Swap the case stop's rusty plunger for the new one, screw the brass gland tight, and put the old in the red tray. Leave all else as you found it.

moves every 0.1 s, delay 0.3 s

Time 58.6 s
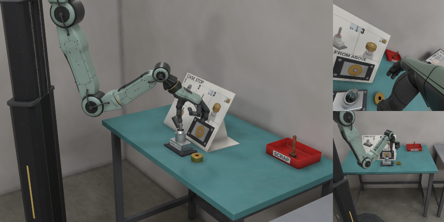C521 R525683702503600505600497502081t519506649i531606650m508606650r487548580e418666708

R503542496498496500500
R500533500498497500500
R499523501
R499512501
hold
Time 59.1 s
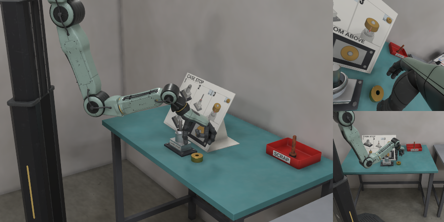C521 R532704692500600501599500510084t519505649i531607650m508607650r487548580e421665705

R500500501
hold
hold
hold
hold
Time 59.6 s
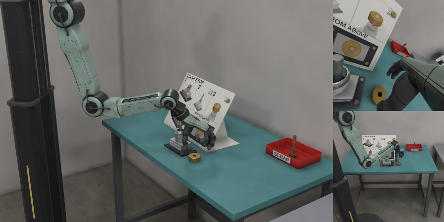C521 R531711692500600500599500511084t519505649i531607650m508607650r487548580e420666706

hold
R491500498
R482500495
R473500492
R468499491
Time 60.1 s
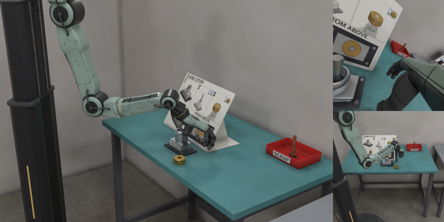C521 R531711692500600500599500511084t519505649i531607650m508608650r487548580e420666706

R471500493
R480501494
R490501497
hold
hold
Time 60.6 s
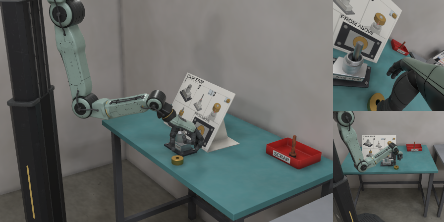C521 R516710688501600500599499511084t519505649i531607650m508607650r487548580e408668708

R495500499
R489499497
R487499497
R488500497
R493501498
